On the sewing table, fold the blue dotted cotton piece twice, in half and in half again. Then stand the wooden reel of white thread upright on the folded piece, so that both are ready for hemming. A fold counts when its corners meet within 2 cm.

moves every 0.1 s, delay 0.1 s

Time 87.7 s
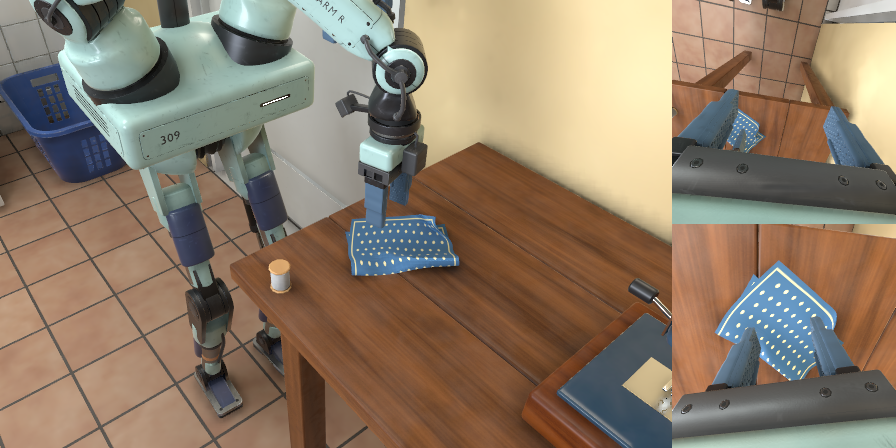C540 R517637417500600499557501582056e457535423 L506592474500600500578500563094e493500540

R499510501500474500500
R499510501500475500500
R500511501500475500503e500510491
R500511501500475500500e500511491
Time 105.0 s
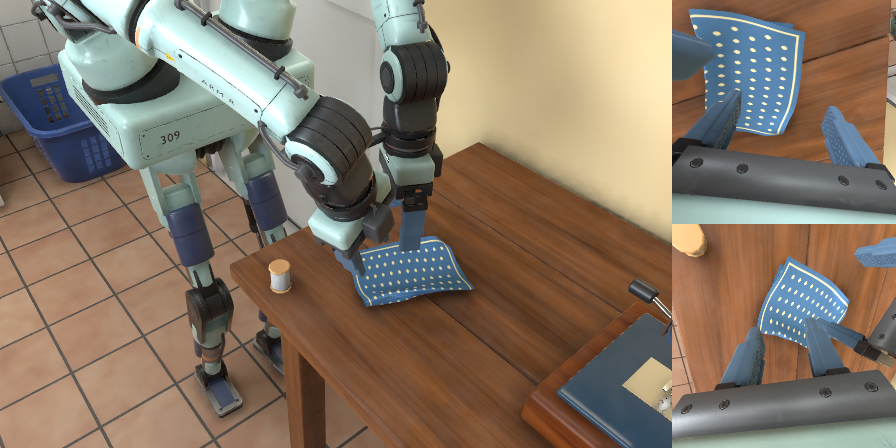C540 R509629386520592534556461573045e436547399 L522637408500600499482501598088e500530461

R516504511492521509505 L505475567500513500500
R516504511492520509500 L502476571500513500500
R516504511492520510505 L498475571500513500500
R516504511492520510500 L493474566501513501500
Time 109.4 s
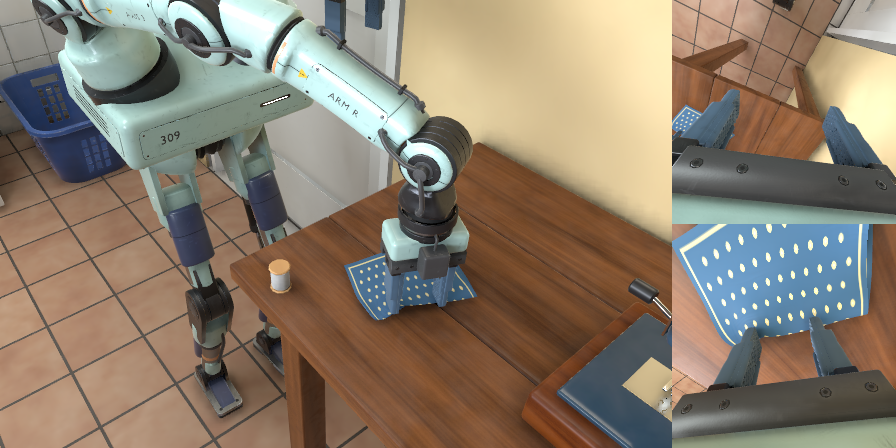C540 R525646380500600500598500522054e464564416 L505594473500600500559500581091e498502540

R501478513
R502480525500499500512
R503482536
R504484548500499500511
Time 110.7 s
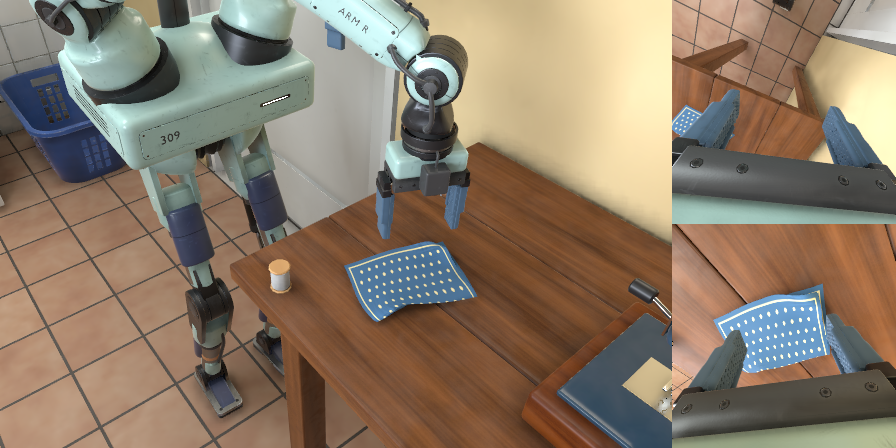C540 R527634404500600500597500523088e463542425 L505594473500600500559500581091e498502540

R496512443500491500500
R497515447500490500497
R500519461500492500500
R501522474500495500500
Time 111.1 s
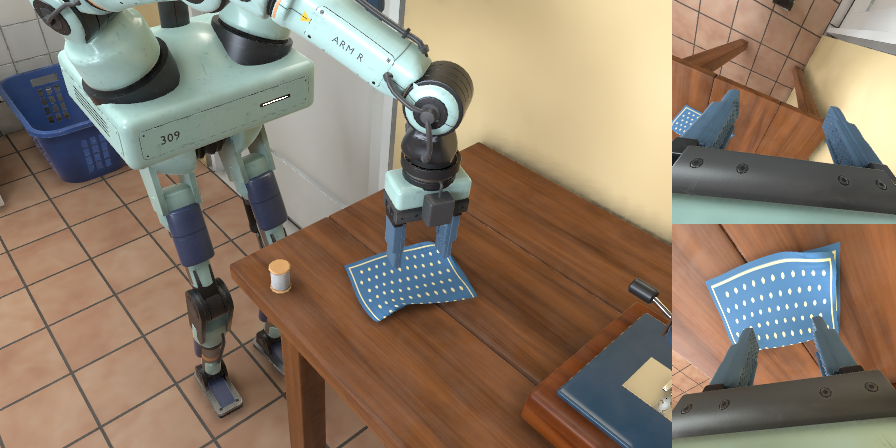C540 R526637390500600500595500530060e463551419 L505594473500600500559500581091e498502540

R503523484500497500500
R503522489
R503519492
R502516494
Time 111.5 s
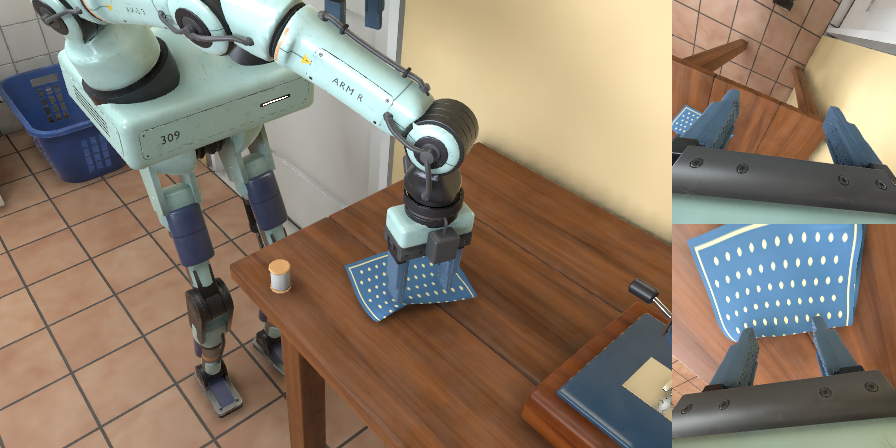C540 R527643383500600501594500535060e465562417 L505594474500600500559500581091e498502540

R501513496
R501511497
hold
hold
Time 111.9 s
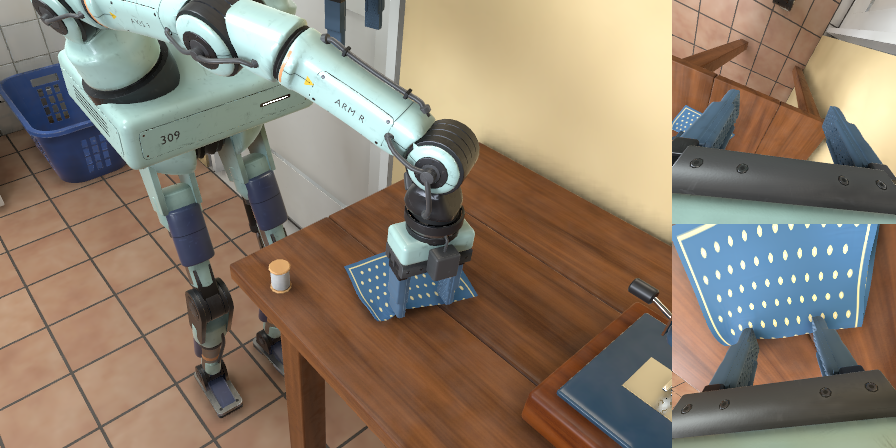C540 R527648381500600500594500535060e466568417 L505594474500600500559500581091e498502540

hold
hold
R492502493500496500500
R483502486500492500500
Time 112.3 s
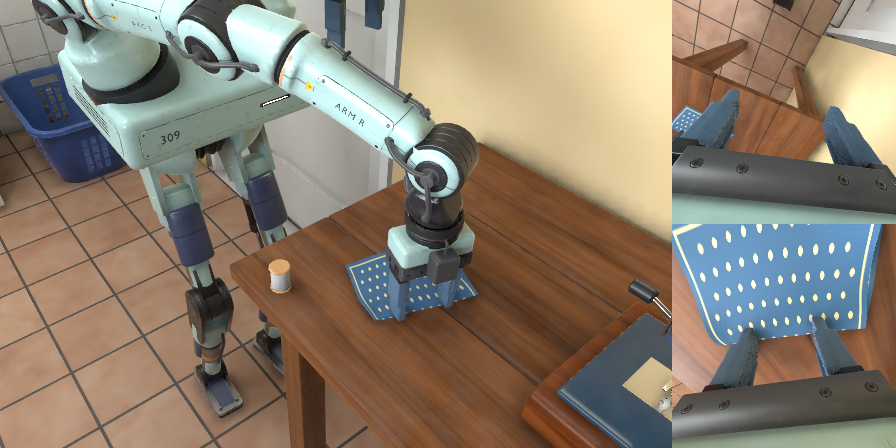C540 R527649381500600500594500535060e466569417 L505594474500600500559500581091e498502540

R470502476500487500500
R460502469500483500500
R453502465500481499500
R451502464500480500500
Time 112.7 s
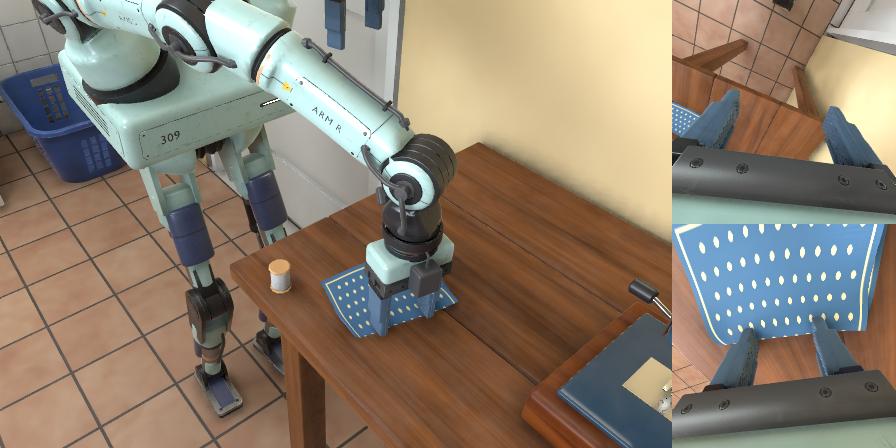C540 R519649374500600500588500548059e461565413 L505594474500600500559500581091e498502540

R456502469500482500500e468486475
R465500476500485500500
R478491485
R488482492500495499497
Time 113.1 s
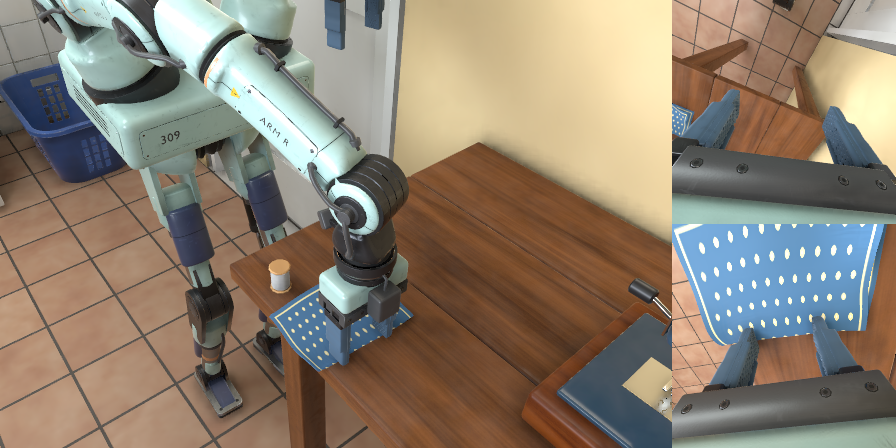C540 R506649364500600500577500563059e452559405 L505594474500600500559500581091e498502540

R493473499501499498500
R491471504503500496500
R480473510505502494500
R467475515506502493500
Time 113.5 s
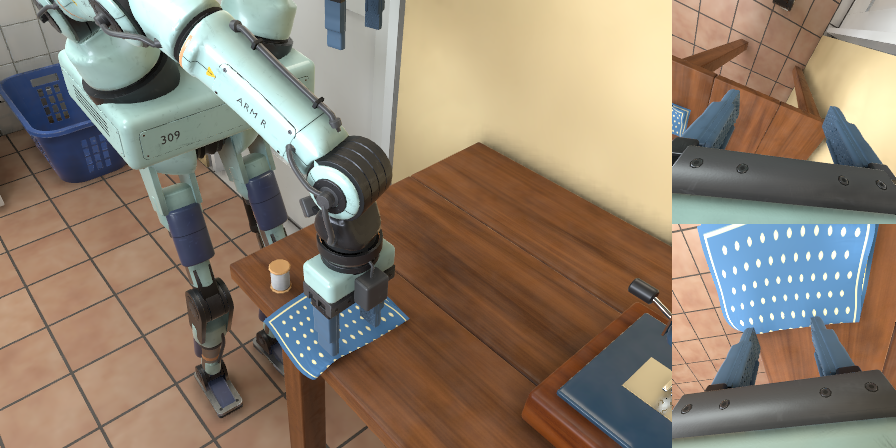C540 R503641364503600502576497565056e447553403 L505594474500600500559500581091e498502540

R453477520506502493500
R446479524506502493500
R457486519505502495500
R475492512
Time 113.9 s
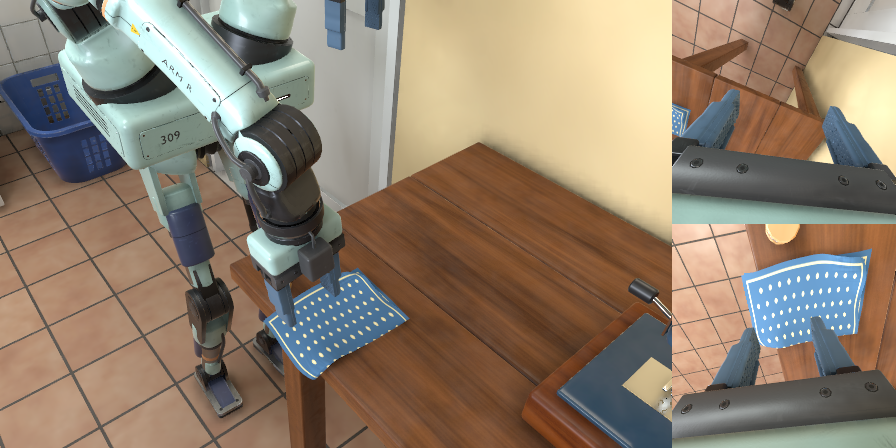C540 R489634369511599508577487563056e432538401 L505594474500600500559500581091e498502540

R491498505
hold
hold
hold
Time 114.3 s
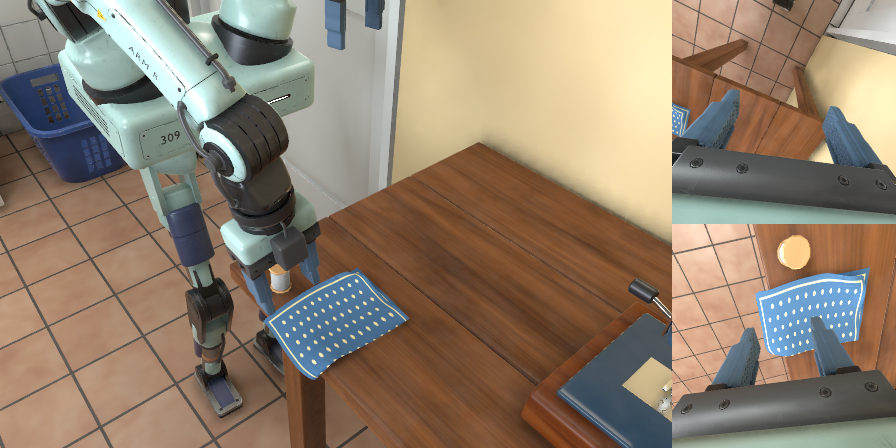C540 R485633371512599510577484562056e426533402 L505594473500600500559500581091e498502540

R519505494498500502495
R538510488497501504492
R551515485495501506500
R549518485495502507496
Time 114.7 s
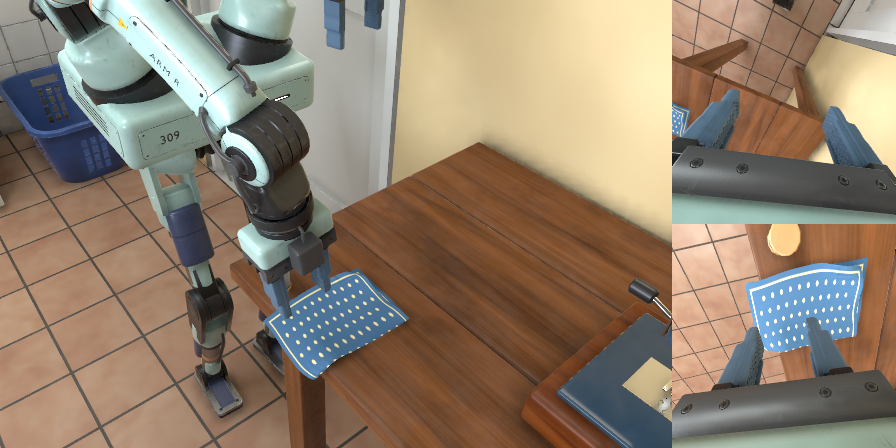C540 R491635369510599508578487562048e430536401 L505594474500600500559500581091e498502540

R540518489494502507500
R529518491494502507500
R518519495
R509520496497501504500
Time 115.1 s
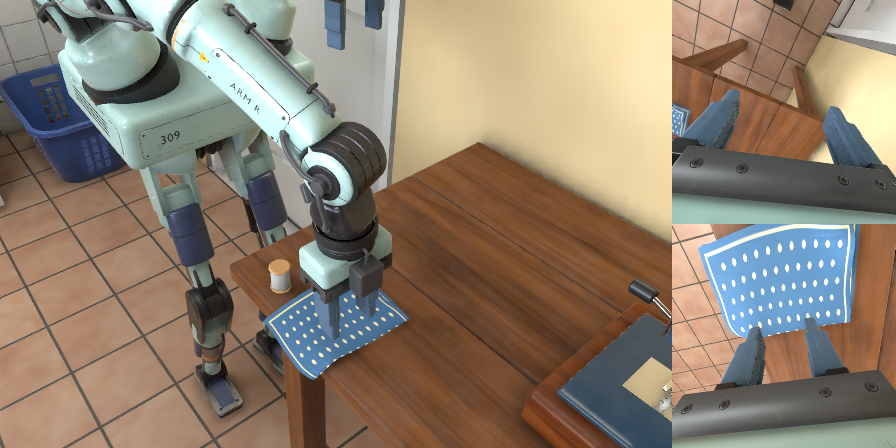C540 R503640366502600502580497560044e445549404 L505594474500600500559500581091e498502540

R503520498
R500519500
R500516500
R499514500
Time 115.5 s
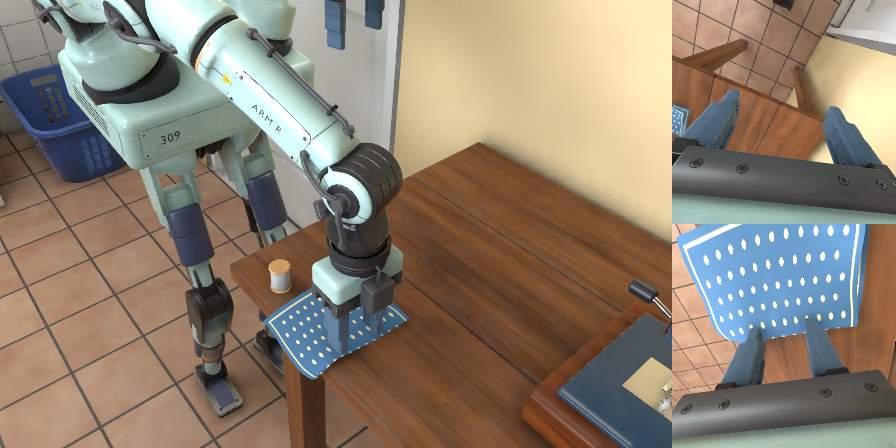C540 R505646365500600500580500560044e450555405 L505594474500600500559500581091e498502540

R499509498
R497505497500499499500
R496502497500498500500
R494502497500497500500
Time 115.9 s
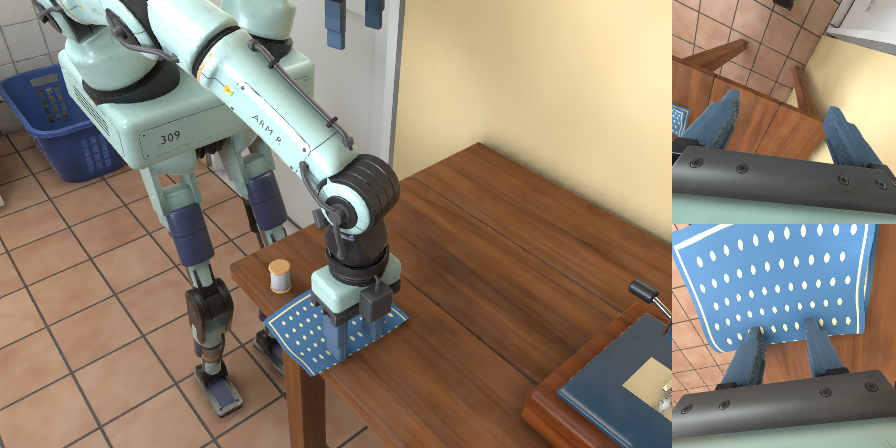C540 R505649365500600500580500560044e450557404 L505594474500600500559500581091e498501540

R495502497
R496500498
R498492499
R498482500500500500503
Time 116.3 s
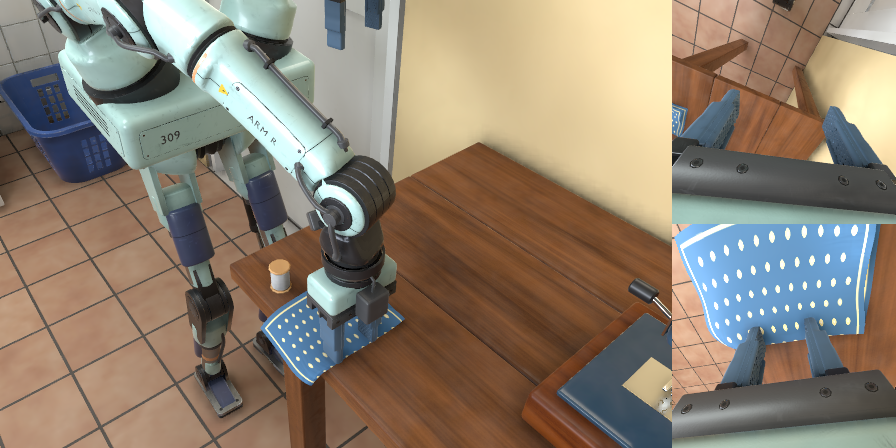C540 R504649364500600500578500562044e449557404 L505594474500600500559500581091e498501540

R497474501501500498500
R492472504503500496504
R481473509505500494500
R469475513506500493504
